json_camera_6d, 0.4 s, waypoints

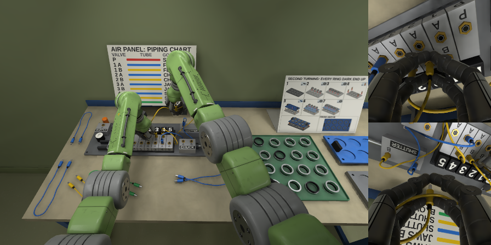R -30 -58 799, -7 54 84, -93 27 -25, 0, tips 18 -5 147, 18 6 148, -18 12 147, -18 -13 147. L -179 60 866, 9 53 84, -91 -31 29, 0, tips 18 5 147, 18 -6 148, -18 -8 147, -18 10 147. Base. Head 0 46. Camera 742, 0 -70 -72
{"right": {"position": [-0.030, -0.058, 0.799], "rotation": [0.364, 0.798, -0.480, -0.929, 0.271, -0.253], "gripper": 0.000, "thumb": [0.018, -0.005, 0.147], "index": [0.018, 0.006, 0.148], "middle": [-0.018, 0.012, 0.147], "ring": [-0.018, -0.013, 0.147]}, "left": {"position": [-0.179, 0.060, 0.866], "rotation": [-0.414, 0.793, -0.448, -0.906, -0.307, 0.292], "gripper": 0.000, "thumb": [0.018, 0.005, 0.147], "index": [0.018, -0.006, 0.148], "middle": [-0.018, -0.008, 0.147], "ring": [-0.018, 0.010, 0.147]}, "base": [0.000, 0.000, 0.000], "head": [0.000, 0.798]}

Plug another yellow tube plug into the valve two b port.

{"right": {"position": [-0.030, -0.059, 0.801], "rotation": [0.364, 0.797, -0.481, -0.929, 0.272, -0.253], "gripper": 0.000, "thumb": [0.018, 0.001, 0.144], "index": [0.018, -0.004, 0.143], "middle": [-0.018, 0.003, 0.144], "ring": [-0.018, -0.004, 0.144]}, "left": {"position": [-0.180, 0.067, 0.871], "rotation": [-0.415, 0.780, -0.467, -0.905, -0.304, 0.297], "gripper": 0.000, "thumb": [0.018, -0.002, 0.144], "index": [0.018, 0.006, 0.142], "middle": [-0.018, 0.002, 0.143], "ring": [-0.018, -0.001, 0.143]}, "base": [0.000, 0.000, 0.000], "head": [0.000, 0.799]}
